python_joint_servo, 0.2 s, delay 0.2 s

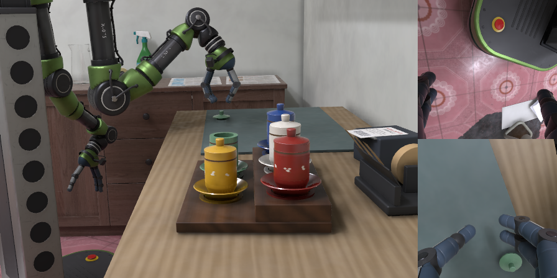R joints 13 -6 136 -28 -100 -147, 392 -348 884, -1 -1 -100, -51 86 0, 30, tips 0 -24 146, 12 23 146, -12 23 146. L joints 20 0 52 -4 -109 -6, 218 279 484, -28 -11 -95, -92 -23 30, 126, tips 0 75 145, 12 -74 147, -12 -74 147. Torso joints 549. Base. Camera -596 -1468 1114, 62 75 -23, 76 -65 -3
right.servo_j([0.230, -0.099, 2.379, -0.497, -1.737, -2.562])
right.gripper.move(0.030)
right.move_thumb(0.000, -0.024, 0.146)
right.move_index(0.012, 0.023, 0.146)
right.move_middle(-0.012, 0.023, 0.146)
left.servo_j([0.354, -0.005, 0.916, -0.068, -1.911, -0.102])
left.gripper.move(0.126)
left.move_thumb(0.000, 0.075, 0.145)
left.move_index(0.012, -0.074, 0.147)
left.move_middle(-0.012, -0.074, 0.147)
torso.move(0.549)
base.move(0.000, 0.000, 0.000)

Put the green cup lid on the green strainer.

right.servo_j([-0.021, 0.015, 2.207, -0.483, -1.683, -2.530])
left.servo_j([0.354, -0.006, 0.917, -0.069, -1.911, -0.102])
